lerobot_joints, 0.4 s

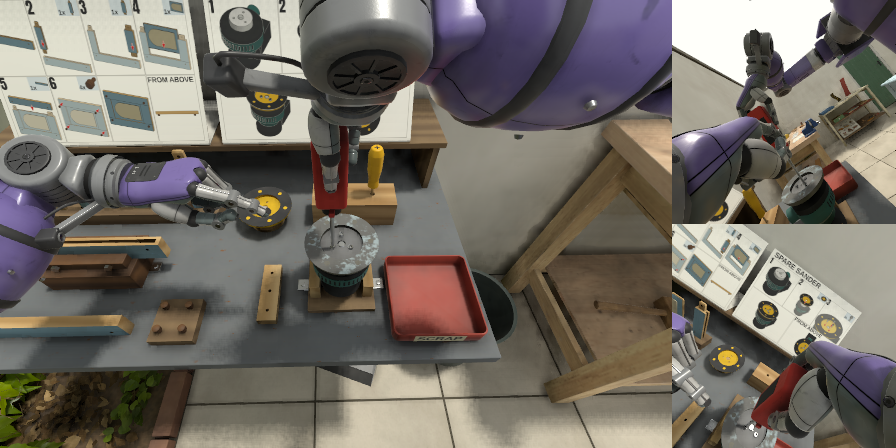R joints 114 25 -81 123 61 -99 93, 432 7 317, 1 2 -100, 100 2 1, 35, tips 15 22 124, 23 72 125, 5 73 125, -12 64 121. L joints 41 50 -17 103 125 -72 -70, 409 141 237, 1 -64 -77, -1 77 -64, 0, tips 33 -78 94, 29 -110 121, 5 -40 64, -10 -38 59. Torso joints 476. Base. Head 0 50. Camera 139 0 561, 64 0 -77, 0 -100 0
{"right_j1.pos": 114.2, "right_j2.pos": 25.4, "right_j3.pos": -80.7, "right_j4.pos": 123.3, "right_j5.pos": 61.3, "right_j6.pos": -99.5, "right_j7.pos": 92.6, "right_grip.pos": 37, "right_thumb_x.pos": 15.2, "right_thumb_y.pos": 21.7, "right_thumb_z.pos": 124.2, "right_index_x.pos": 22.7, "right_index_y.pos": 71.8, "right_index_z.pos": 125.2, "right_middle_x.pos": 4.8, "right_middle_y.pos": 72.5, "right_middle_z.pos": 125.2, "right_ring_x.pos": -12.0, "right_ring_y.pos": 63.7, "right_ring_z.pos": 121.0, "left_j1.pos": 41.0, "left_j2.pos": 50.1, "left_j3.pos": -17.1, "left_j4.pos": 102.6, "left_j5.pos": 125.5, "left_j6.pos": -72.4, "left_j7.pos": -69.6, "left_grip.pos": 0, "left_thumb_x.pos": 32.7, "left_thumb_y.pos": -77.9, "left_thumb_z.pos": 94.3, "left_index_x.pos": 29.1, "left_index_y.pos": -110.0, "left_index_z.pos": 121.3, "left_middle_x.pos": 5.5, "left_middle_y.pos": -40.2, "left_middle_z.pos": 63.5, "left_ring_x.pos": -9.9, "left_ring_y.pos": -37.5, "left_ring_z.pos": 58.7, "t1.pos": 476.4, "forward.pos": 0.0, "left.pos": 0.0, "turn_left.pos": 0.0, "pan.pos": 0.0, "tilt.pos": 50.4}

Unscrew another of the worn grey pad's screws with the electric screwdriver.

{"right_j1.pos": 114.6, "right_j2.pos": 25.4, "right_j3.pos": -80.1, "right_j4.pos": 123.1, "right_j5.pos": 62.4, "right_j6.pos": -99.9, "right_j7.pos": 92.1, "right_grip.pos": 21, "right_thumb_x.pos": 21.2, "right_thumb_y.pos": 62.7, "right_thumb_z.pos": 107.2, "right_index_x.pos": 20.4, "right_index_y.pos": 44.7, "right_index_z.pos": 115.4, "right_middle_x.pos": 4.9, "right_middle_y.pos": 56.8, "right_middle_z.pos": 120.1, "right_ring_x.pos": -12.4, "right_ring_y.pos": 66.4, "right_ring_z.pos": 121.5, "left_j1.pos": 41.0, "left_j2.pos": 50.1, "left_j3.pos": -17.1, "left_j4.pos": 102.7, "left_j5.pos": 125.5, "left_j6.pos": -72.4, "left_j7.pos": -69.5, "left_grip.pos": 0, "left_thumb_x.pos": 32.6, "left_thumb_y.pos": -77.8, "left_thumb_z.pos": 94.3, "left_index_x.pos": 29.1, "left_index_y.pos": -110.0, "left_index_z.pos": 121.3, "left_middle_x.pos": 5.5, "left_middle_y.pos": -40.3, "left_middle_z.pos": 63.5, "left_ring_x.pos": -9.9, "left_ring_y.pos": -37.6, "left_ring_z.pos": 58.6, "t1.pos": 476.1, "forward.pos": 0.0, "left.pos": 0.0, "turn_left.pos": 0.0, "pan.pos": 0.0, "tilt.pos": 50.4}
